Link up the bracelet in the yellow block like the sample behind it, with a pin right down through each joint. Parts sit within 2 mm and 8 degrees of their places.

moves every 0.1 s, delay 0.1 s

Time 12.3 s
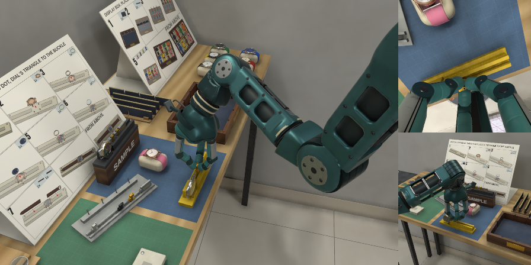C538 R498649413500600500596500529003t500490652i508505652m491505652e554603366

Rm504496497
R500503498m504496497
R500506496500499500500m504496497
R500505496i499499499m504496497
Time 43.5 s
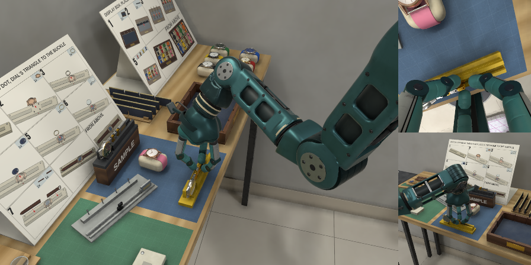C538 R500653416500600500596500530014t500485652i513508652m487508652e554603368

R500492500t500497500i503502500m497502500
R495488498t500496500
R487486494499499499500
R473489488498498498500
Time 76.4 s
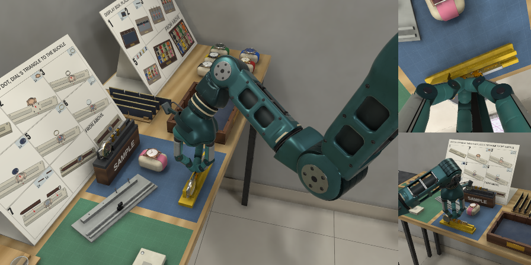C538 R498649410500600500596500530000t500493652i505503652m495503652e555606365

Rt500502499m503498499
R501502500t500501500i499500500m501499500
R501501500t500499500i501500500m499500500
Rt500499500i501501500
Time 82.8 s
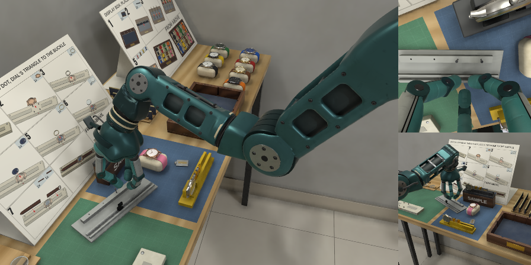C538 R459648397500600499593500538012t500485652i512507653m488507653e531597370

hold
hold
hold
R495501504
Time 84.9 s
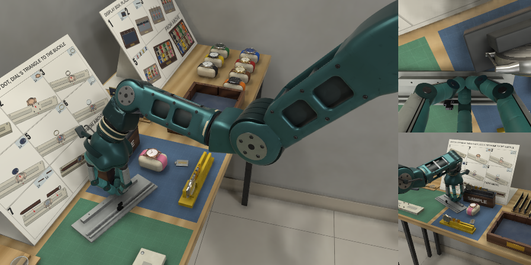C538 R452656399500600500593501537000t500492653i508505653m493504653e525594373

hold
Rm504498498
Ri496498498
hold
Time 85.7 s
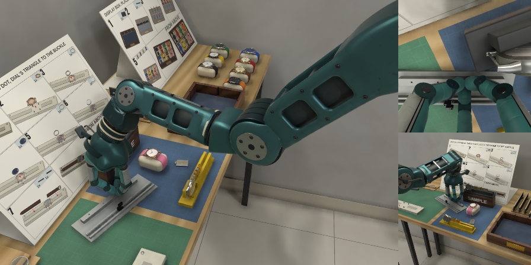C538 R452656399500600499593500538000t500492652i507504653m494503652e526594373

R507489502
R515488504500501500500
R524487507
R535487509500502499500
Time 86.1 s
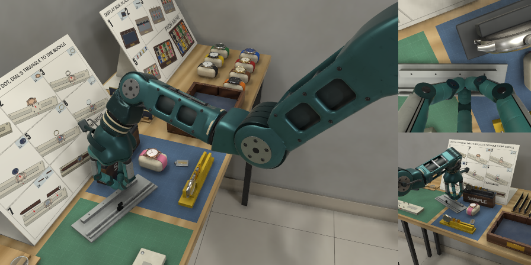C538 R454652400500600500593501537000t500492652i507504653m494503652e529596372

R543488511500503499500
R547490513500503500500
R549492514500503500500
R549495514500502499500
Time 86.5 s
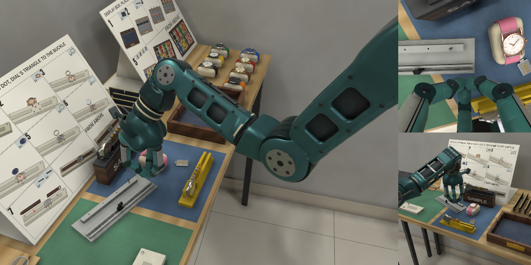C538 R473646405499600500594501534000t500492652i507504653m494503652e541602370

R547497513500502499500
R541499512500502499500
R534501510500502499500
R523503507
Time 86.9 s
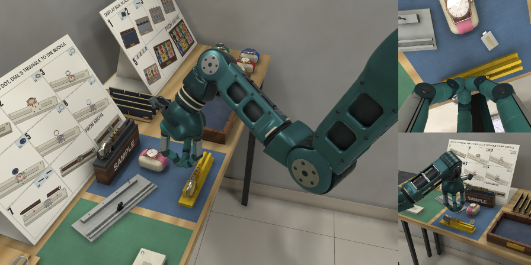C538 R493644410499600500595501530000t500492652i507504653m494503652e552605367

R515504504
R507503502
hold
hold
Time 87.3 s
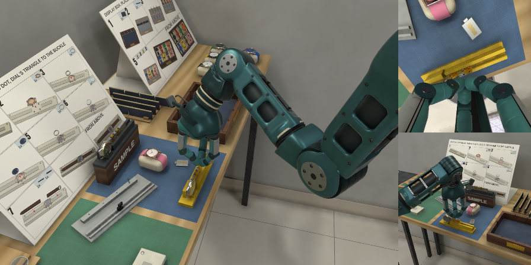C538 R500646412499600500596500529000t500492652i507504653m494503652e555606366

hold
R498501501
R496502501i497497498m503497498
R496502501
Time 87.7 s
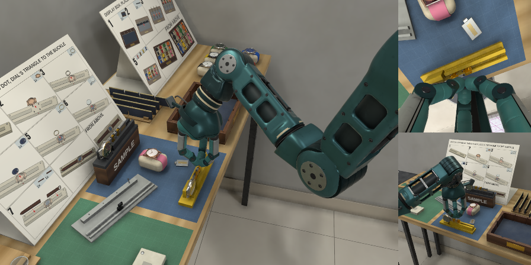C538 R500646412500600500596500530000t500492652i507504653m494503652e555606366

R498502501i497497498m503497498
R499501501i497497498m503497498
Ri497497498m502497498
R500500500t500503498i497497498m502497498
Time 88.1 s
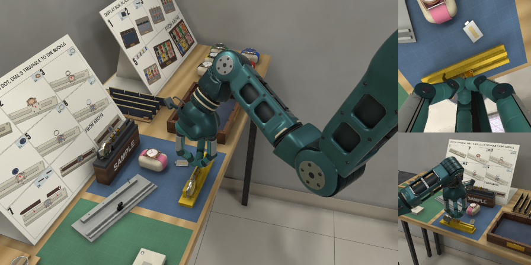C538 R499647413500600500596500530000t500492652i507504653m494503652e554606367

Ri497497498m502497498
Ri497497498m502497498
R500502500i497497498m503497498
R500505500i497497498m503497498e500505501
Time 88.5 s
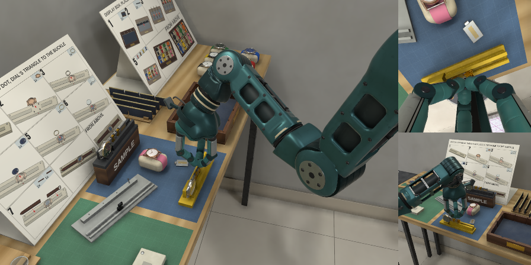C538 R499647413500600500596500530000t500492652i507504653m494503652e554606367

Ri497497498m503497498
R500501500i497497498m503497498
Ri497497498m502497498
Ri497497498m502497498
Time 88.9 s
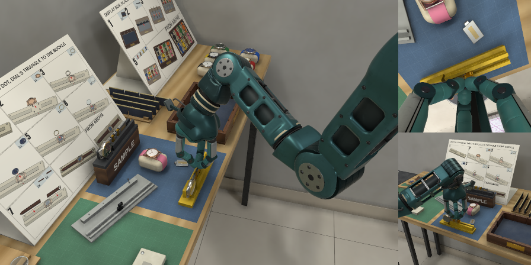C538 R499648413500600500596500530000t500492652i507504653m494503652e554607367

Ri497497498m502497499
Ri497497498m502497499
Ri497497498m503497499
R500501500i497497498m503497498
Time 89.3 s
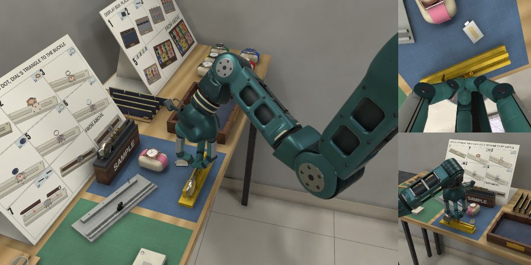C538 R499648413500600500596500530000t500493652i507504653m494504652e554607367

R500502500i497497498m503497498
Ri497497498m503497498
Ri497497498m502497498
Ri497497498m502497498
Ri497497498m502497498
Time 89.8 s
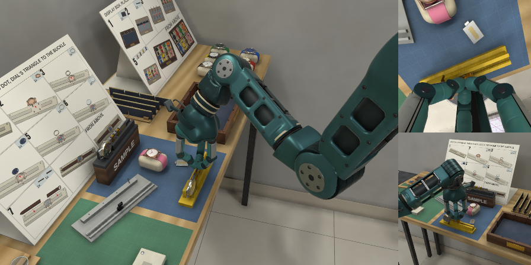C538 R499649413500600500596500530000t500492652i507504653m494503652e554607367

Ri497497498m502497498
Ri497497498m502497499
R500502500i497497498m502497499
R500503500i497497498m502497499
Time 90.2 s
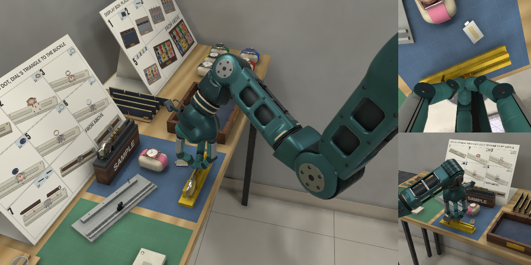C538 R499649413500600500596500530000t500493652i507504652m494503652e554607367

Ri497497498m503497498
Rt500501500i499498499m501498499
Rt500501500i500499500m500499500
Rt500499500i501501500m499501500
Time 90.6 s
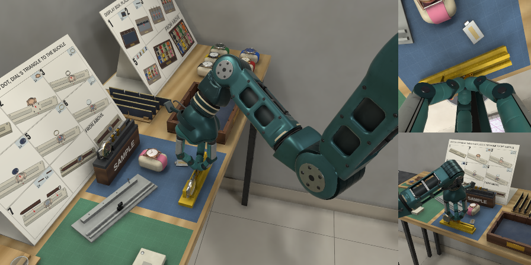C538 R499649413500600500596500530000t500493652i507504652m494504652e554607366

Rt500498499i502501500m498501500
Ri503501500m498501500
Rt500497500i503502500m497502500
Rt500496500i505503500m495503500
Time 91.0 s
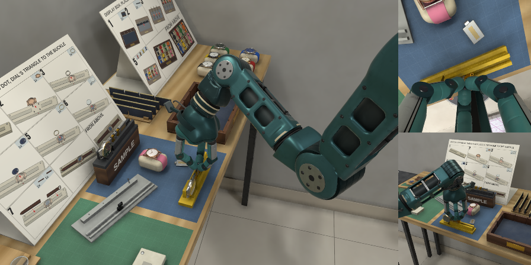C538 R499649413500600500596500530002t500490651i508505652m492505652e554607366

Rt500496501i505503500
hold
Ri501501500
Rt500499500
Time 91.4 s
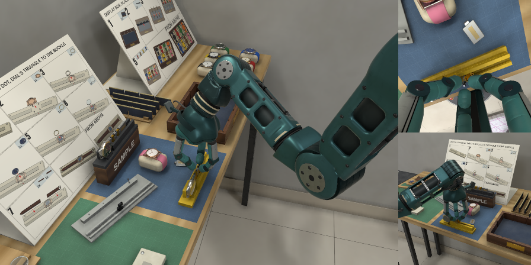C538 R499649413500600500596500530012t500486652i513508652m488507652e554607366

Rt500499500
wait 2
R500498500
R500496501
R500494501
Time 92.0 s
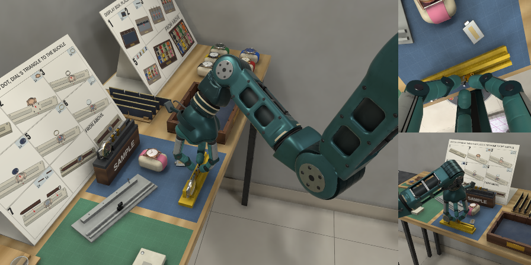C538 R499649413500600500596500530013t500485652i513508652m487507652e554607366

R500494500
hold
hold
Rt500502500i499499500m502499500
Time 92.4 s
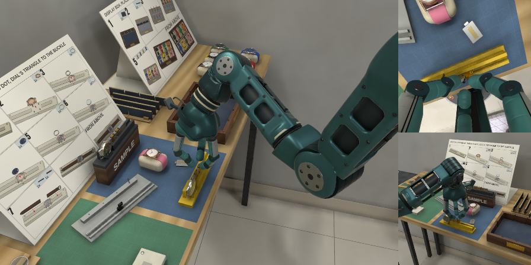C538 R499647413500600500596500529013t500485652i513508652m487507652e554607367

Rt500505500i497498500m504498500
hold
Rt500505500i497498500m504497500
Rt500505500i496498500m504497500
Rm504497500
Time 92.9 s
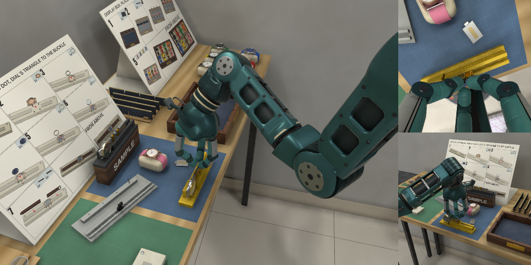C538 R499647413500600500596500530006t500490652i511506652m490506652e554607367

Rt500504500i496498500m504497500
Ri496498500
Ri495497500
Rt500505498i496498498m506496497
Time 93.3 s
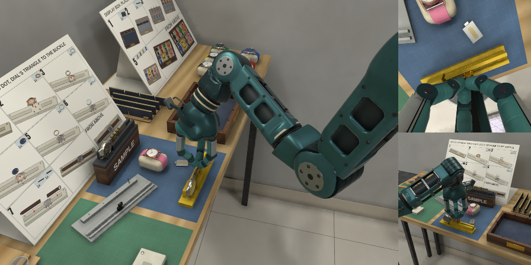C538 R499647413500600500596500530000t500493654i508505653m493504654e554607367

Rt500506497i495497497m508495496
Rm507496496
Rt500506497i495497497m507496496
Rt500506497
R499502500m507496496
R499504500
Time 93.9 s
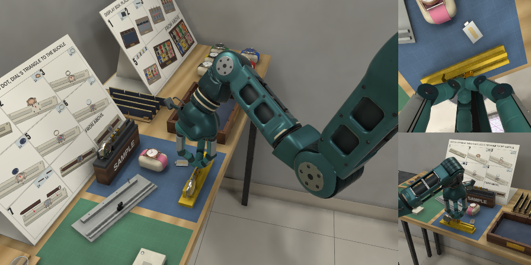C538 R499647413500600500596500530000t500493653i507504653m493504654e554607367

R500505500
R500505500
R500503500
Ri495497497
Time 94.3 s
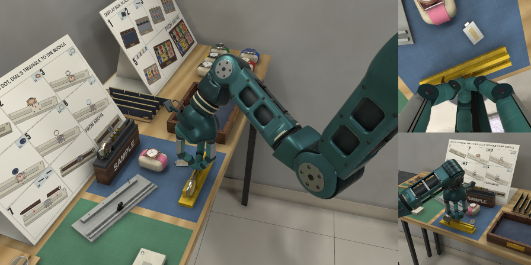C538 R498649413500600500596500530000t500494653i507504653m495503653e554607367

hold
hold
R500499500t500504498i496498497m505497497
R500498500t500499499i500500498m500500498
Rt500493499i504502499m494503499
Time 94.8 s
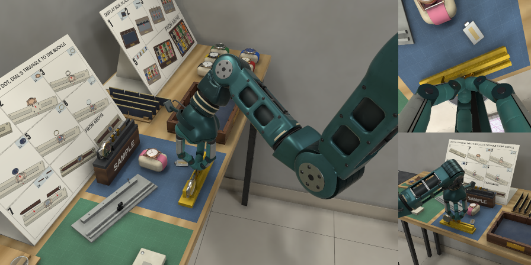C538 R499649413500600500596500530000t500494653i507504653m495503653e554607367

Rt500491500i505503501m493504500
Ri505503501
hold
Rm498501500
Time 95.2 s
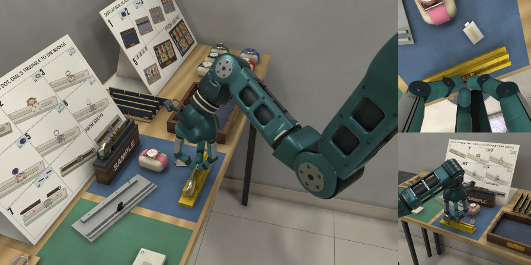C538 R499649413500600500596500529010t500486652i511507652m489506653e554607367

hold
hold
R500499500
R500498501
R498497503500499500500
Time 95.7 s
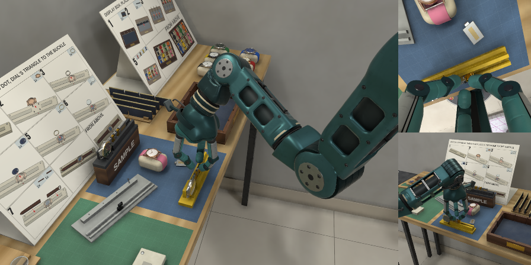C538 R499649413500600500596500530013t500485653i513508653m487507653e554607367

R496497504500498500500t500498500i502501500m498501500
R494498507500492500500t500492500i507504500m493504500
R493499510500486500500t500488500i510506500m489506500
R492500512499483500500
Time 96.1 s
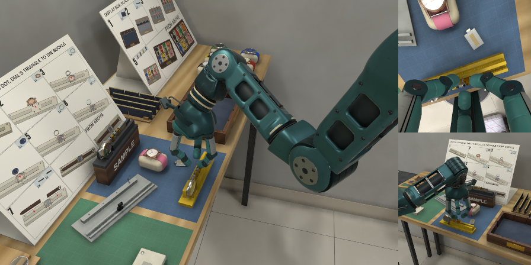C538 R497647415500600500593500538021t500481653i516509653m484509652e552606369

R491501512499483500500
R491501512500483500500
R492502512500483500500
R492503511500483500500
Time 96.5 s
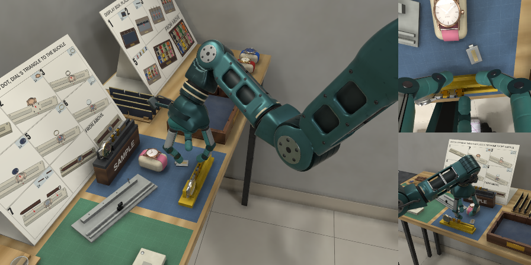C538 R493648421500600500580500560038t500473653i523513653m476514653e546602378

R492504511500483500500
R491506511500483500500
R492508510500484500500
R495508507500489500500
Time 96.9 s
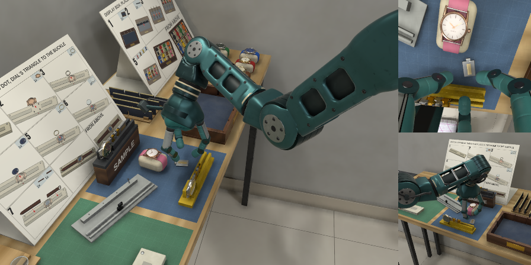C538 R489650425500600499562500578038t500473653i523513653m476514653e540597385

R497507504500494500500
R499505502
R500503501
hold
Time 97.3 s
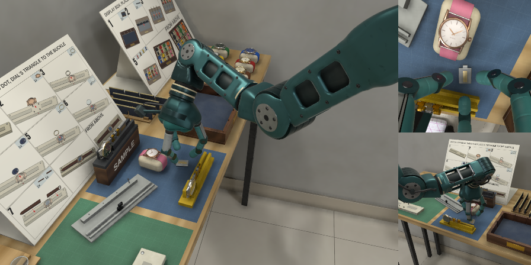C538 R488653427500600499556500583038t500473653i523513653m476514653e537594389

hold
hold
R500506500
R500512500
R500513500
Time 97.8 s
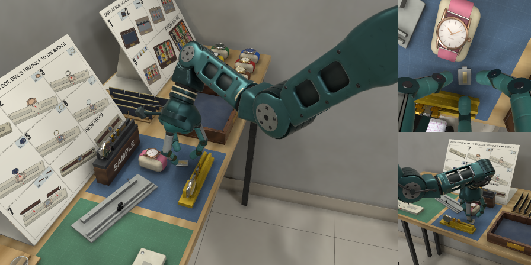C538 R488654427500600499556500583038t500473653i523513653m476514653e537594389

R500510500
R500507500
hold
R501503500
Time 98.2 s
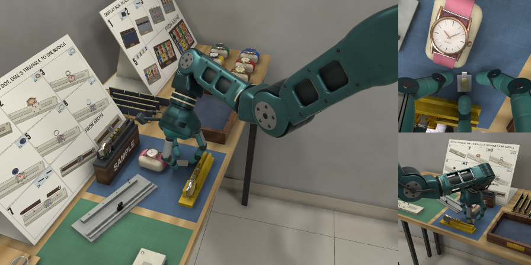C538 R488659427501600499556500583036t500473653i523513653m478512652e537593390

hold
Rm497502501
Rm496502501
Rt500501500i499499500m499501501
R501500500500500496500t500502500
R500500500500500492500m498501501
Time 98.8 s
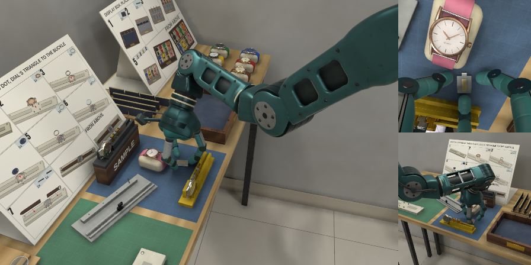C538 R488659427501600499556500583036t500473653i523513653m479512652e537593390

R499501500499500490500t500501500
R499501499499500491500
R500502499500500494500
R501503499m501500500
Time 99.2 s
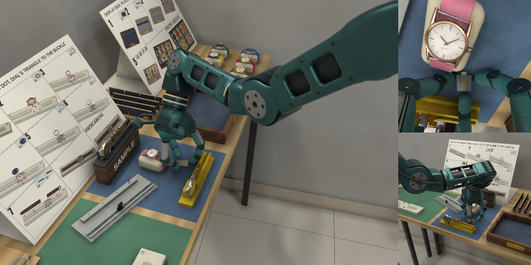C538 R488659427513599499555494583035t500475653i522513653m477513653e531588393

R501503500
Rt500499500
hold
hold
